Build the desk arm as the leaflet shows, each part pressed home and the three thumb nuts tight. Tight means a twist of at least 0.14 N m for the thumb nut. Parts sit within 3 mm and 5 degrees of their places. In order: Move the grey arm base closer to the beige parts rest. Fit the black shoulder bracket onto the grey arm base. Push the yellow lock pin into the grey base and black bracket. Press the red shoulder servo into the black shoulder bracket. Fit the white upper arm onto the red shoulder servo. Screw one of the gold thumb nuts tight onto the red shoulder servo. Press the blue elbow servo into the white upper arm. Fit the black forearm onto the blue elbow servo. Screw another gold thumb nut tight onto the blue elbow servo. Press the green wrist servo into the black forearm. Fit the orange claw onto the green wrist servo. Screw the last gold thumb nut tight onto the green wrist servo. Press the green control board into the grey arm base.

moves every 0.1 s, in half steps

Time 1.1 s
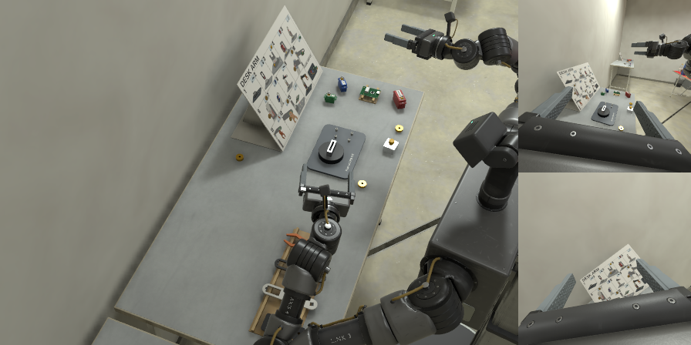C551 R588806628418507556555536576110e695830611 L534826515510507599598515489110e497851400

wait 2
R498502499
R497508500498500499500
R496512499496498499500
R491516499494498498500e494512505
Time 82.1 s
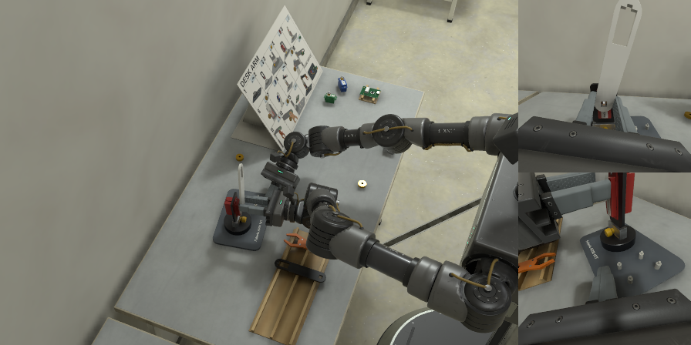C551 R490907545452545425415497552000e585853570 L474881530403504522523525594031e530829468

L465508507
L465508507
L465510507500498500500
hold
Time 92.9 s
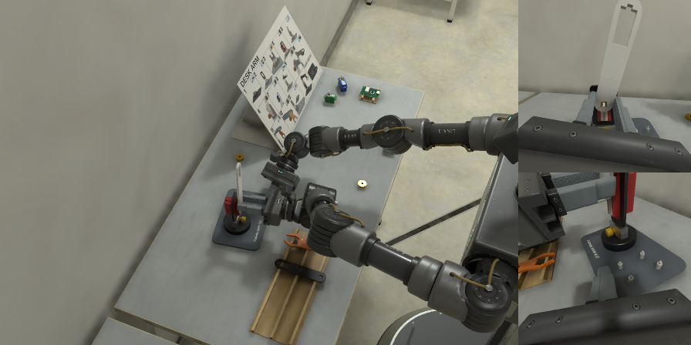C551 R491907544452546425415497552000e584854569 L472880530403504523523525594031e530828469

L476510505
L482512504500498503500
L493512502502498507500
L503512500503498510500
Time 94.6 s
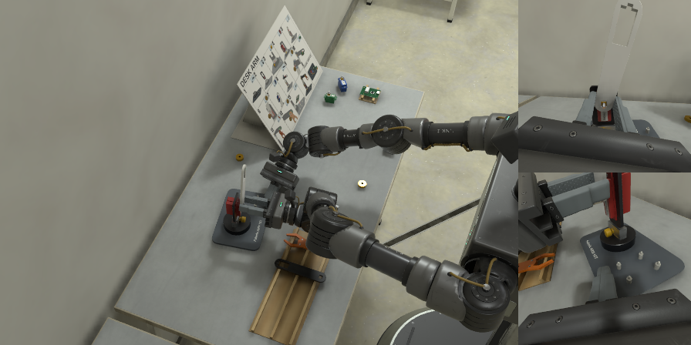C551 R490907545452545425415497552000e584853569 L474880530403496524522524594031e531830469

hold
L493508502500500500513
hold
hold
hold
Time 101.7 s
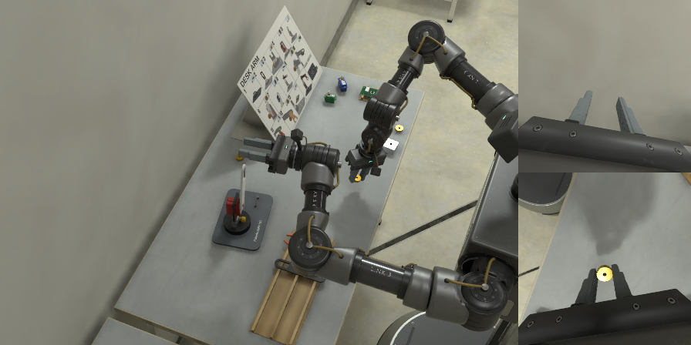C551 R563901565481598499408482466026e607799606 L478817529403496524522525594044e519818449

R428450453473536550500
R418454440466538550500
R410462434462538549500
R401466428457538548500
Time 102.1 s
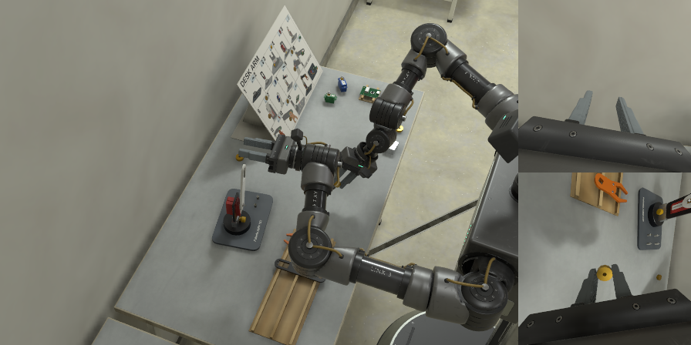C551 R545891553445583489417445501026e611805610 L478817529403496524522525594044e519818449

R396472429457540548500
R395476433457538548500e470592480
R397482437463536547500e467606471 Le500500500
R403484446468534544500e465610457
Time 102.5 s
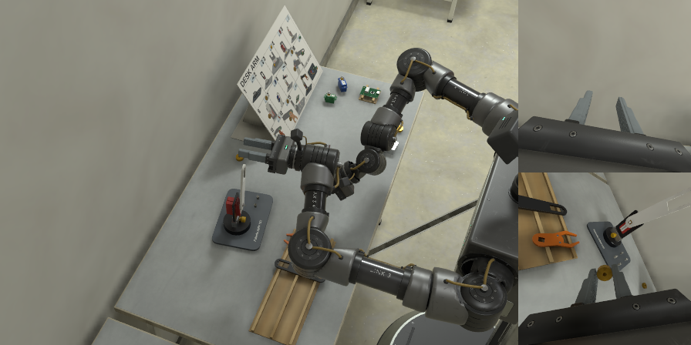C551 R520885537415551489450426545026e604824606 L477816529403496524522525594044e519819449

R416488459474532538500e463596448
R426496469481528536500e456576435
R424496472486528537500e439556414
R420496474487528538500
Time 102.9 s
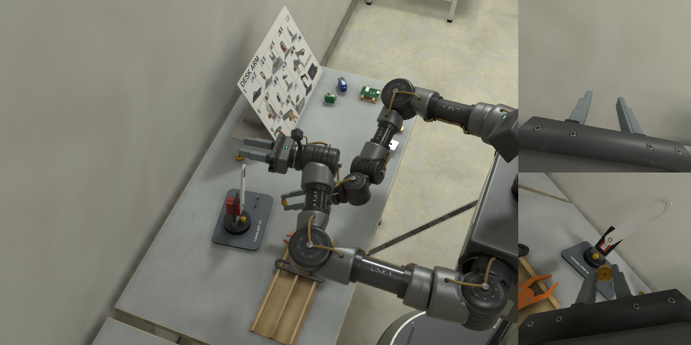C551 R505884532404529501478424562026e594840592 L478817529403496524522525594044e519818449

R417498474489528539500
R418496477491528540500
R433496480495524534500
R451496486500518524500
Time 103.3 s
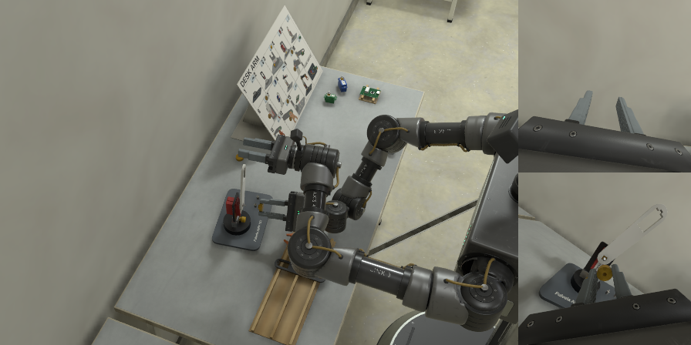C551 R487883528402503520512428568026e582850567 L477817529403496524522525594044e519818449

R470498493499510514500
R484500498
R492498501
R494498501
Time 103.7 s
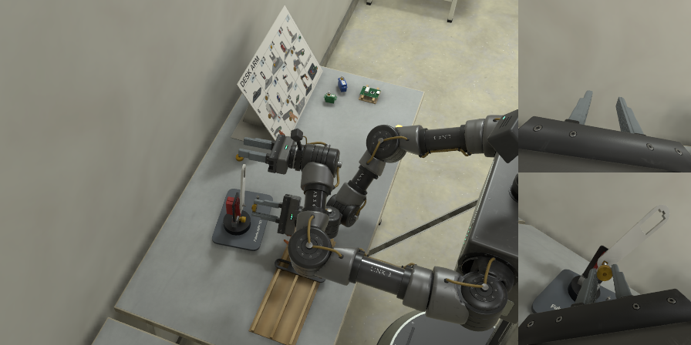C551 R483883527403497524519429568026e581853560 L478817529403496524522525594044e519818449

hold
R498500499
hold
hold
R494500501
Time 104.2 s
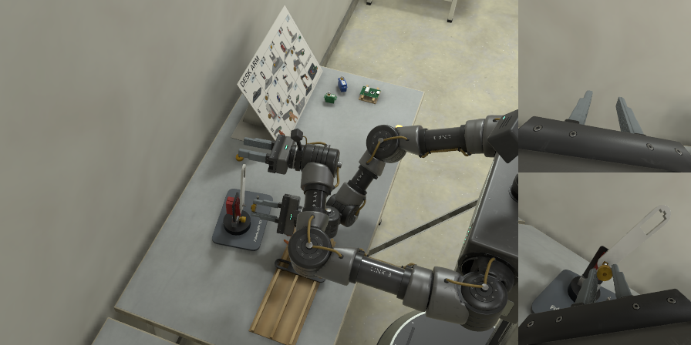C551 R482883527403497524519429568026e581853560 L478817529403496524522525594044e519818449

R486498502
R480498503500500497500
R479498505499500494500
R481498506499500492500
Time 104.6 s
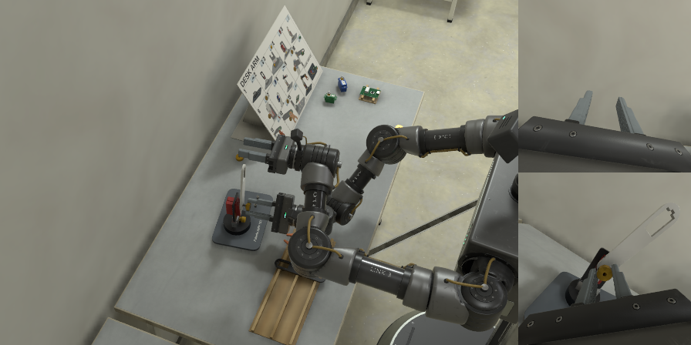C551 R478883528403499524517429568026e581854560 L478817529403496524522525594044e519818449

R483496503499500492500
R488498503499500494500
R488500503491500499500
R494502501457500508500
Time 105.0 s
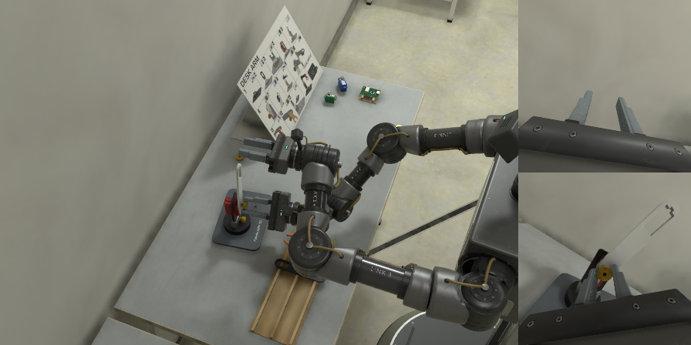C551 R476882529403503524516434573026e581853561 L478817529403496524522525594044e519818449

R497502500420502518500
R497502500402504522500
R497502500398504524500
R497502500398504524500
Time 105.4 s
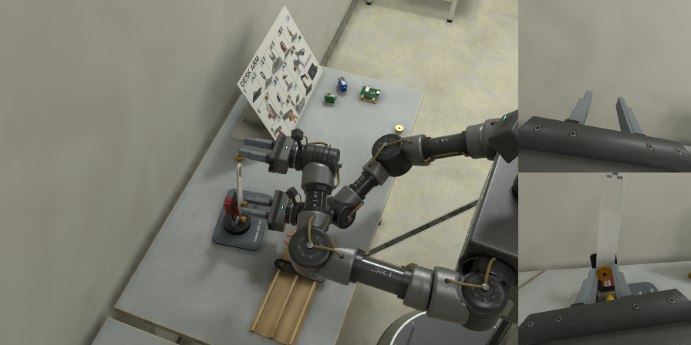C551 R476882529403503524524502597026e586865559 L478816529403496524522525594044e519818449

R496502502395504525500
R496502502398502524500
R496502502398502524500
R496502502398504524500
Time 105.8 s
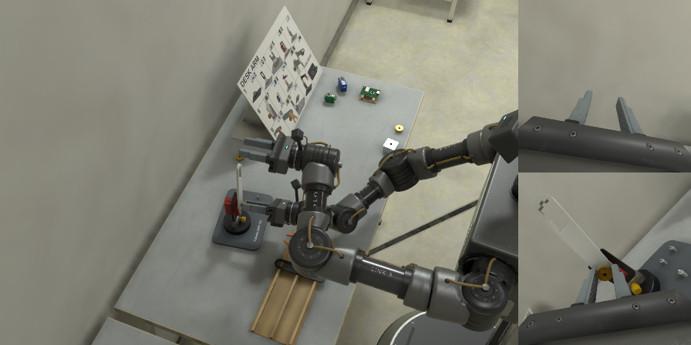C551 R476882529403503524518573566026e592875553 L478816529403496524522525594044e519818448

R497502500398504524500
R497502500403502524500
R499502502411502524500
R500502500416502523500
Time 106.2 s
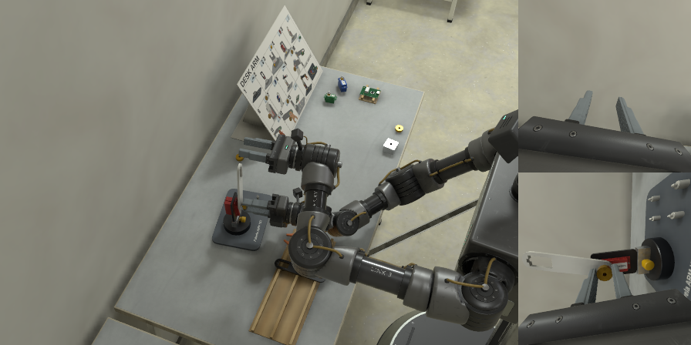C551 R476882529403502524504599510026e597883545 L478816529403496524522525594044e519818449

R500502500416502523500
R503502500415500525500
R503504500415500525500
R503502500415500525500e516514465
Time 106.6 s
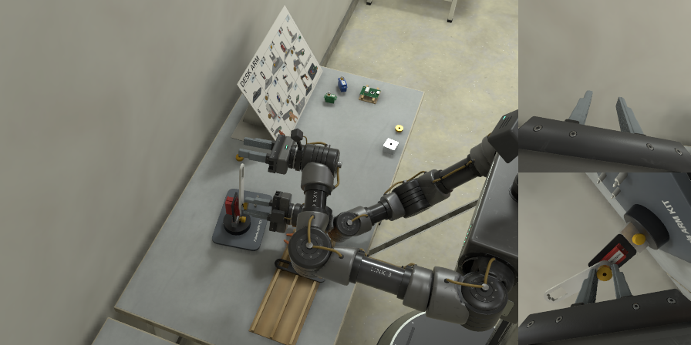C551 R476882529403498524484580442026e601888537 L478817529403496524522525594044e519818449

R503502500422498522500
R503502500451498513500e507506488
hold
hold
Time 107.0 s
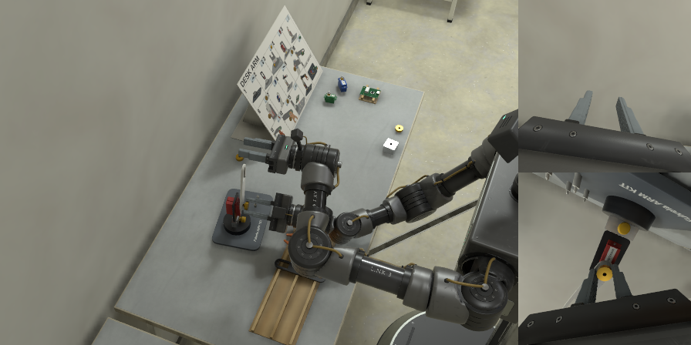C551 R477883528403497524479558422026e603890534 L478817529403496524522525594044e519818449

hold
R500502500500500500510
R500502500500500500508
hold
hold
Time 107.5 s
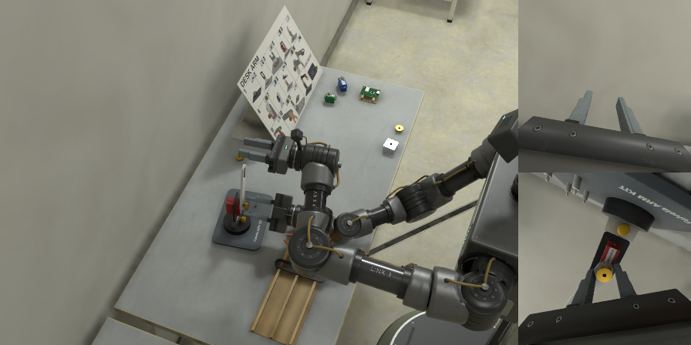C551 R477883529403497524479558422034e603890534 L478817529403496524522525594044e519818449

R500498500525502493500
R498498499567504482500
R497500500598504475500
R499500502608504475500
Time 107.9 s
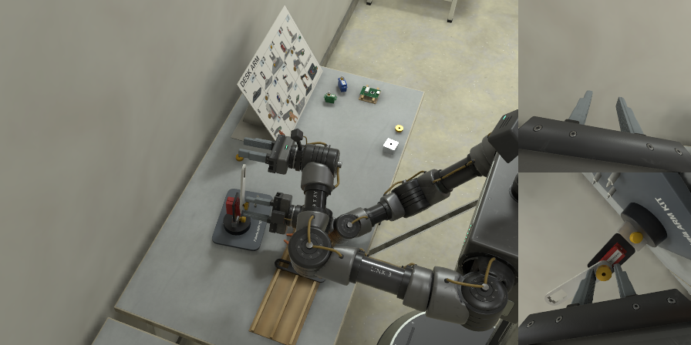C551 R476883528403497525486588454034e600887538 L478817529403496524522525594044e519818449

R500500500610502474500
R500500500609504473500e475468544
R500498500609504473500
R499498502609504473500
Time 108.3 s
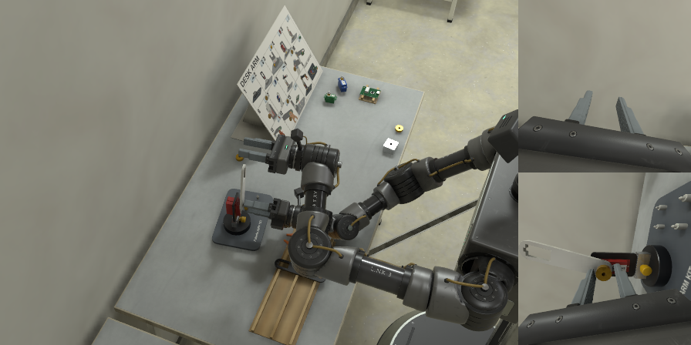C551 R477883528403497525506594535034e595881547 L478817529403496524522525594044e519818449

R500500500608502475500
R500500500608502475500
R500500500609504473500
R500498500608504475500
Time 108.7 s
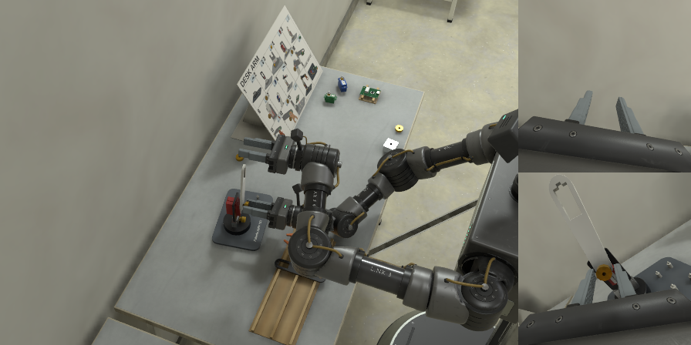C551 R477883529403497525522535591034e590873553 L478817529403496524522525594044e519818449

R498498499608502475500
R498500499606502473500e472448522
R501500498609502473500
R501500498609504473500
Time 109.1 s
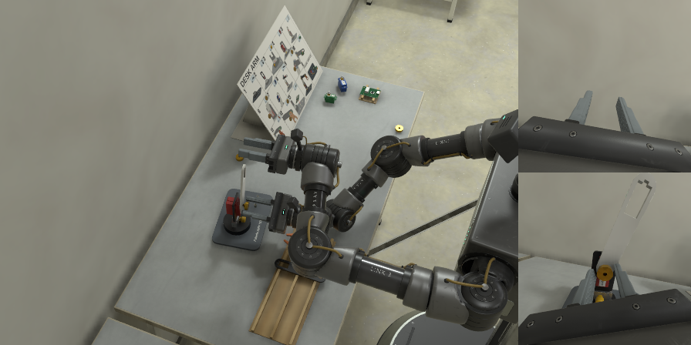C551 R476883529403496524524463590034e584862557 L478817529403496524522525594044e519818449

R500500497609504473500e469432505
R498500496608502475500e466418500
R498500499609502473500e463402493
R500502500606504473500e465396480 L500500500
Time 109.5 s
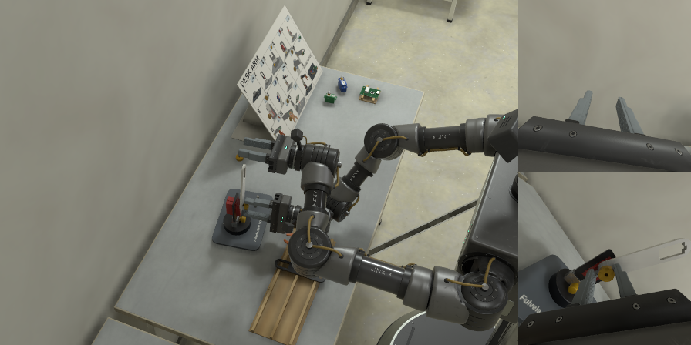C551 R476883528403496523509403521034e577845557 L478817529403496524522525594044e519818449

R502498501606504473500e470406470
R503500500607504472500e477422461
R501502498607504472500
R501500498607504472500e489462455
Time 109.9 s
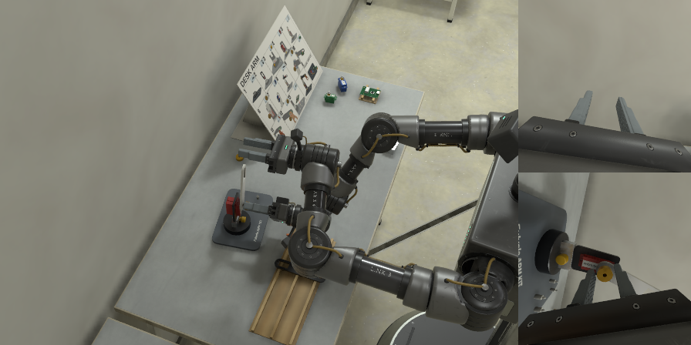C551 R476883529403496523492413451034e572828549 L478817529403496524522525594044e519818449

R501502498581504477466
R501502498538504488500
hold
R500504500498500499500
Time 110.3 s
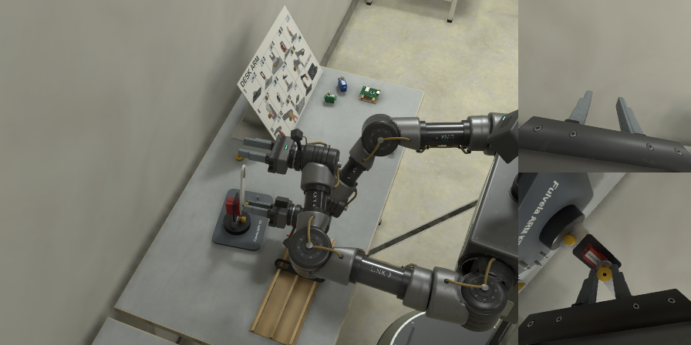C551 R476882529403497524481447417024e571825544 L478817529403496524522525594044e519818449

hold
hold
R500504497475500504500
R500504497431498514500
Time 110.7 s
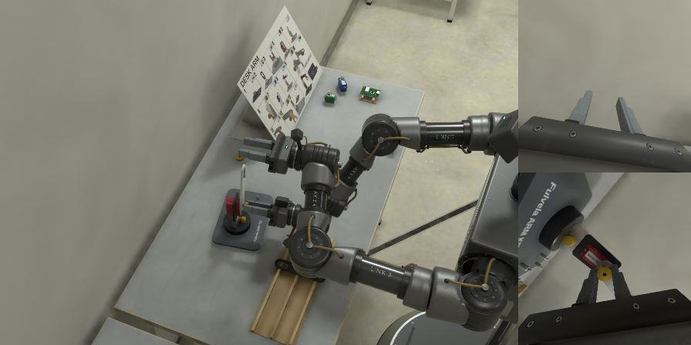C551 R476882529403497524482441421024e571825545 L478816529403496524522525594044e519818449

R501504498399496523500
R500504500391496524500
R500504497391496524500
R500502497388496525500
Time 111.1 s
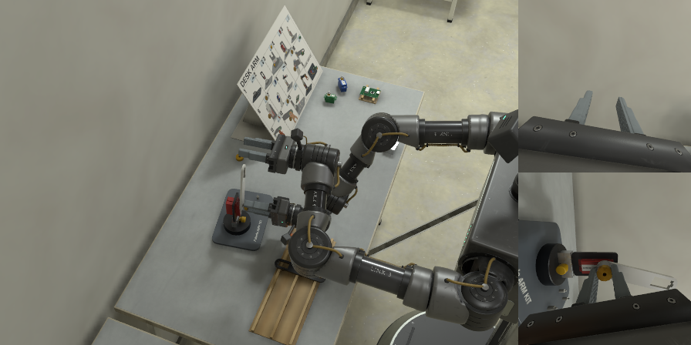C551 R476883529403497524500401486024e572831551 L478817529403496524522525594044e519818449

R500502500390496526500e513550529
R500502500390496526500
R500502500390496526500
R500502500390496526500
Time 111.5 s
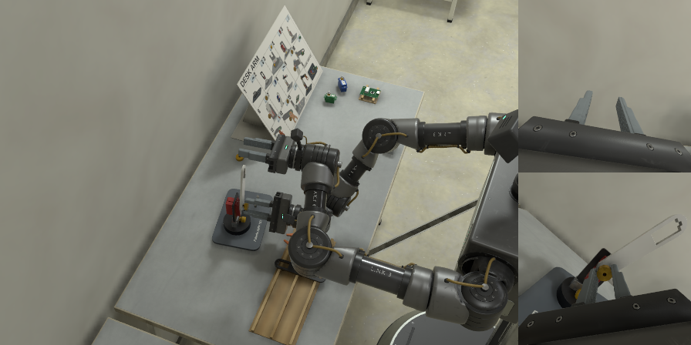C551 R476883529403497524518424563024e576841557 L478817529403496524522525594044e519818449

R500502500390496526500
R500502500388496527500
R500502500391496527500
R500502500388496527500
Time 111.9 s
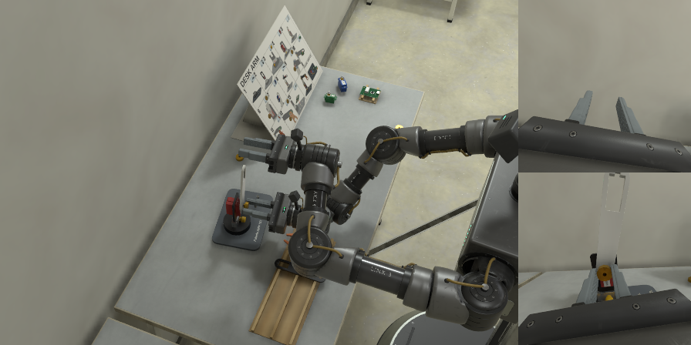C551 R476883528403497524524488596024e581854558 L478817529403496524522525594044e519818448

R499502502390498526500
R499502502387498526500
R499502502388498527500
R499502502391498527500
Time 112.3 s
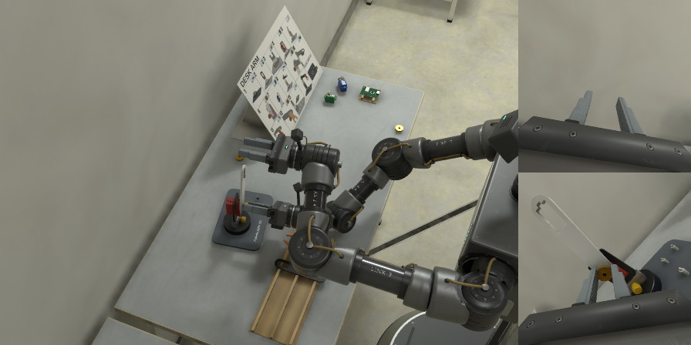C551 R476883528403497524516567572024e587867556 L478816529403496524522525594044e519818449

R499502502390496526500e526542482
R499502502390496526500
R499502502390498526500
R499502502390498526500
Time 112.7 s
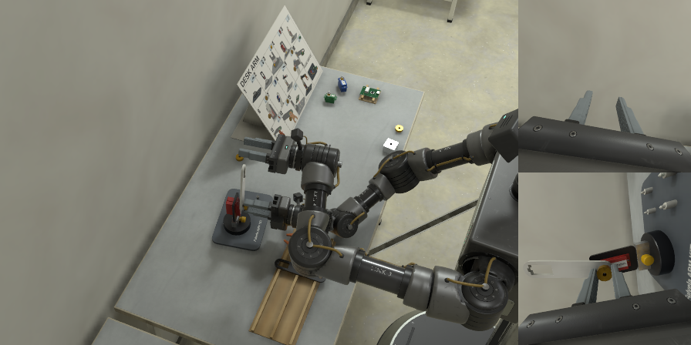C551 R476883528403497525494599489024e592876551 L478816529403496524522525594044e519818449

R499502502391498527500e522534474
R499502502390498526500
R499502502413498521500
R500502503460500511500
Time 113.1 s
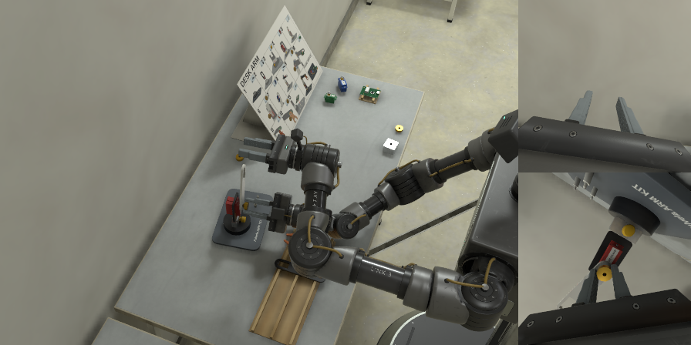C551 R476883529403498524480563425024e597883545 L478817529403496524522525594044e519818449

R499502502488500503500
hold
hold
R499502502500500500510
hold
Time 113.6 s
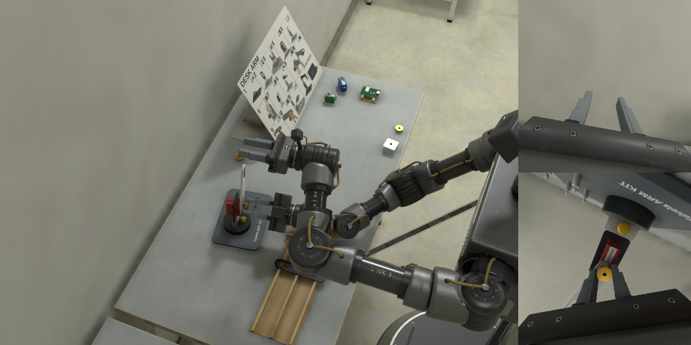C551 R476883529403498524479558422024e597884545 L478816529403496524522525594044e519818449

hold
hold
hold
hold
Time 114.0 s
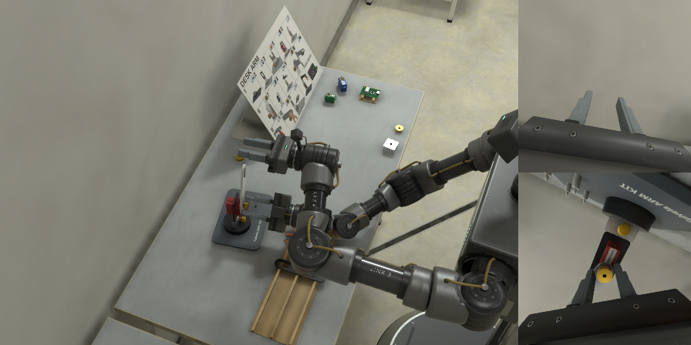C551 R476883529403498524479558422034e597884545 L478817529403496524522525594044e519818449

R501500498524502495500
R501500498562502486500
R500500500590502479500
R499498502599504476500e478464531
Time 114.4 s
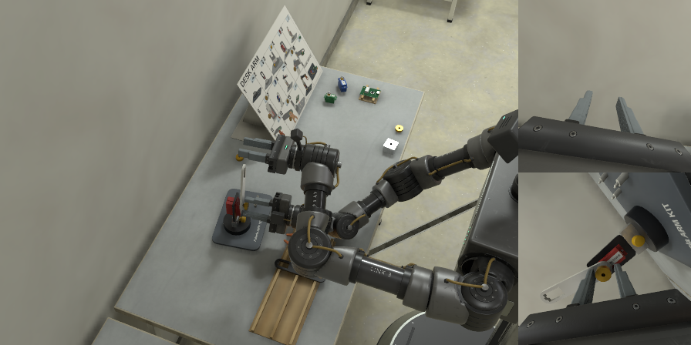C551 R476883529403497524487591460034e595881548 L478817529403496524522525594044e519818449

R500498503599504476500
R500498500599502476500
R500500500599502476500
R500500500601504477500e476456520
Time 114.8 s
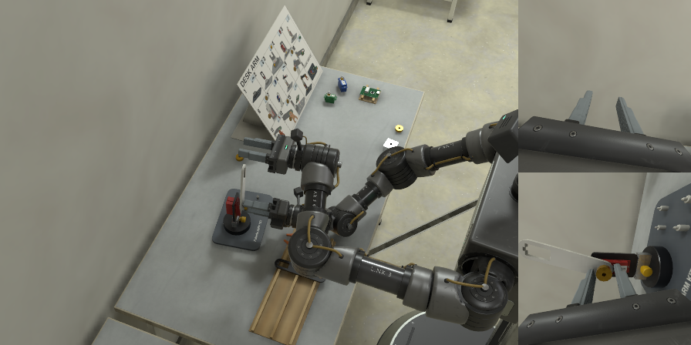C551 R476883529403497524504596526034e590873553 L478817529403496524522525594044e519818449

R500500500598504478500
R498498499599502476500
R500500500598502475500
R500500500599504476500
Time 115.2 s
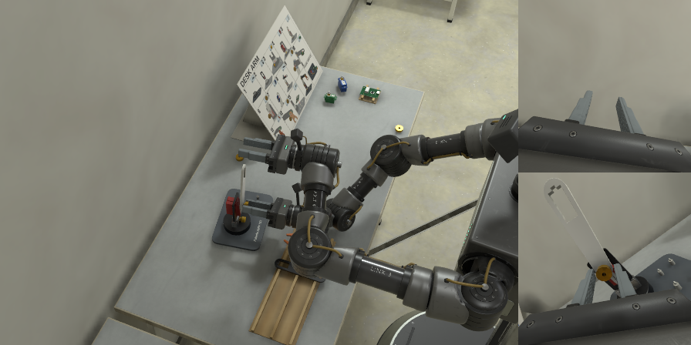C551 R476883529403497524519550584034e585863557 L478817529403496524522525594044e519818449

R501500498599504476500
R500500497599502476500e474440506
R498498499599502476500
R500498500599504476500
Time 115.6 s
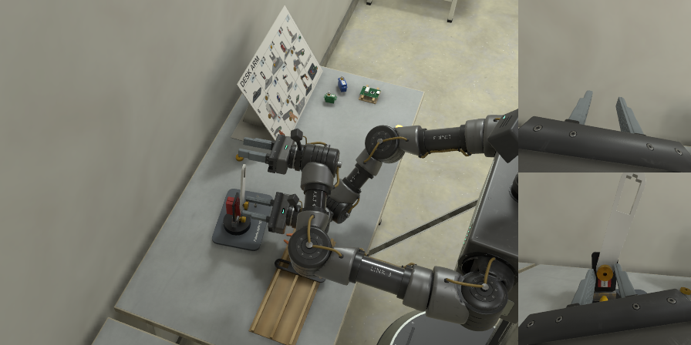C551 R476883529403496524524465591034e579851558 L478817529403496524522525594044e519818449

R501500498599504476500
R500500500598504475500
R500500500600504474500
R501500498599502476500
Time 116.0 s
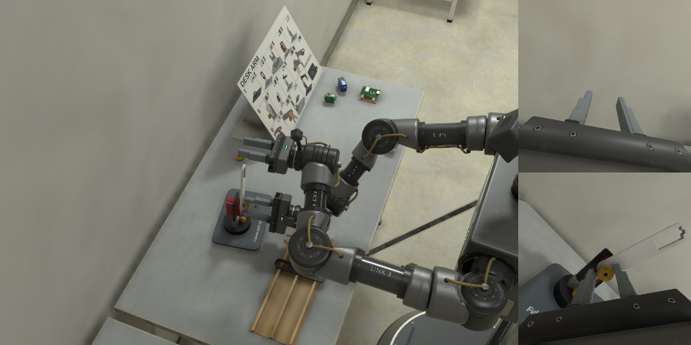C551 R476883529403496524513409539034e575839555 L478817529403496524522525594044e519818449

R500500500598502475500
R500500500599504473500
R501500498598504475500
R500500497599504476500e493474475
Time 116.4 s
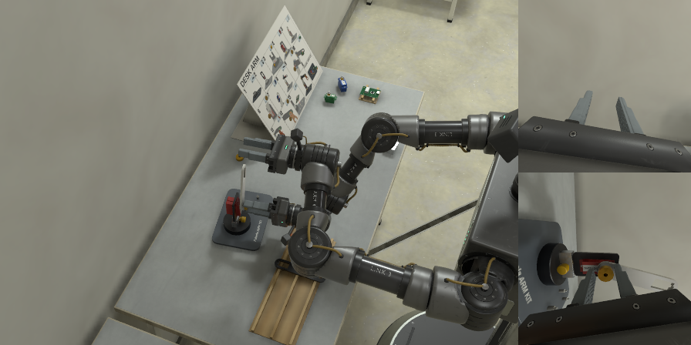C551 R476883529403497523494407464034e572829550 L478817529403496524522525594044e519818449

R500498500575504483466
R500500500533502492500
R500500500
hold
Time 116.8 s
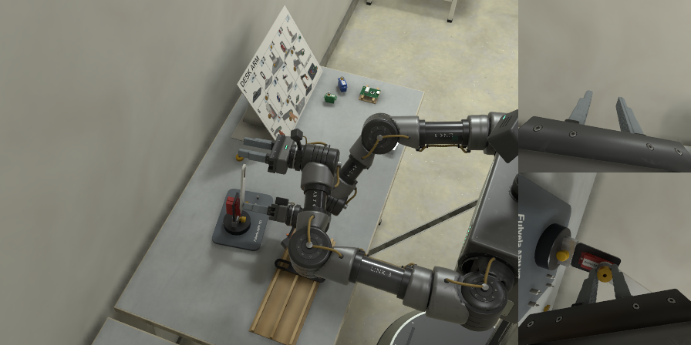C551 R476883529403497524489419443024e571827547 L478817529403496524522525594044e519818449

R500500500498500499500
hold
R500502500476500505500
R500502500437498516500
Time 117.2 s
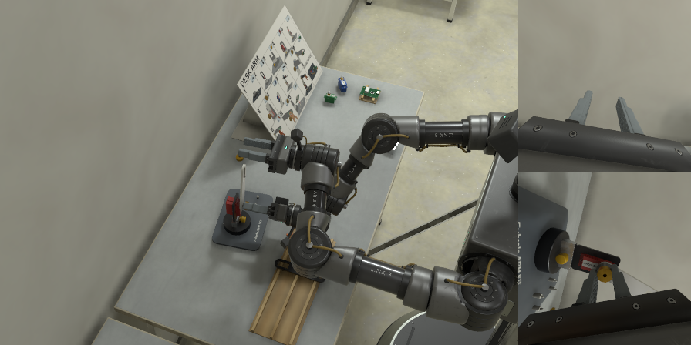C551 R476883529403497524492411455024e572828548 L478817529403496524522525594044e519818449

R502502501409496520500
R502502501400496521500
R500502500398498524500
R500502500399496523500e512548524
